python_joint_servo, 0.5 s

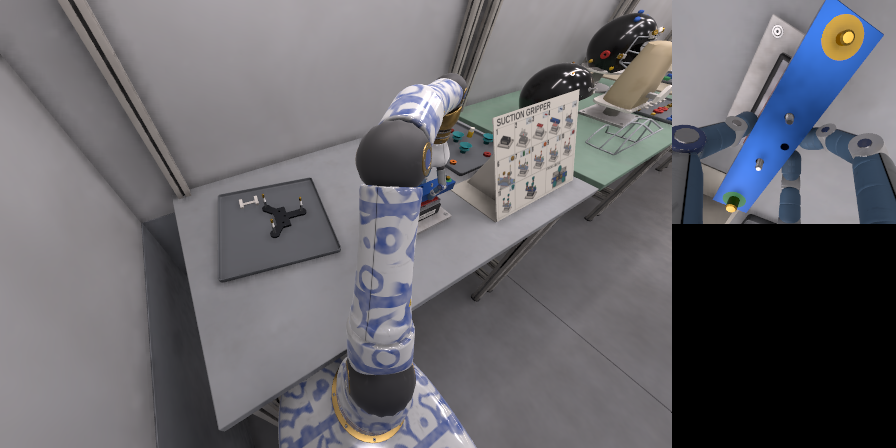R joints 24 29 -38 76 15 82 -61, 370 -381 105, -5 0 -100, 100 -1 -5, 33, tips 0 -35 147, 12 15 142, -12 15 142. Torso joints 410. Base. Head -30 47. Camera 9 111 555, 59 -34 -73, -50 -87 0
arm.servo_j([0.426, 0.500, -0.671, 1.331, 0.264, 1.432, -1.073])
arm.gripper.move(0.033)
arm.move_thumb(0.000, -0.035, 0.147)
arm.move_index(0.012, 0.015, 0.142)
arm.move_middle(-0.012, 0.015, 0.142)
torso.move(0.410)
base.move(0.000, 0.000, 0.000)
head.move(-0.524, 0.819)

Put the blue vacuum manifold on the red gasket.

arm.servo_j([0.421, 0.505, -0.667, 1.361, 0.265, 1.398, -1.071])
arm.gripper.move(0.018)
arm.move_thumb(0.000, -0.011, 0.138)
arm.move_index(0.007, 0.003, 0.137)
arm.move_middle(-0.006, 0.003, 0.137)
